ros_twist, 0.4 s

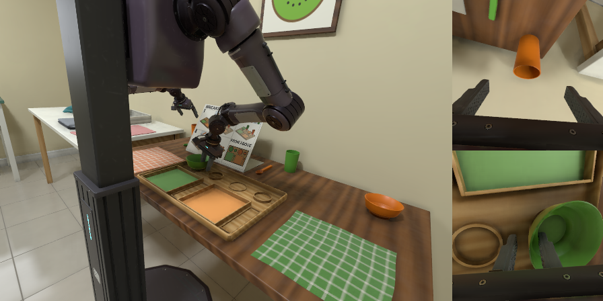R 320 55 38, 2 29 -96, 0 96 29, 30. L 593 504 180, 62 15 -77, -25 97 -1, 110. Base. Camera -315 -596 415, 73 61 -31, 66 -75 7

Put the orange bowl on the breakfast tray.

right_twist: {linear: {x: 0.000, y: -0.001, z: 0.001}, angular: {x: -0.01, y: 0.00, z: 0.00}}
right_gripper: {position: 0.030}
left_twist: {linear: {x: 0.000, y: -0.001, z: 0.001}, angular: {x: 0.00, y: 0.00, z: 0.00}}
left_gripper: {position: 0.110}
cmd_vel: {linear: {x: 0.000, y: 0.000}, angular: {z: 0.000}}
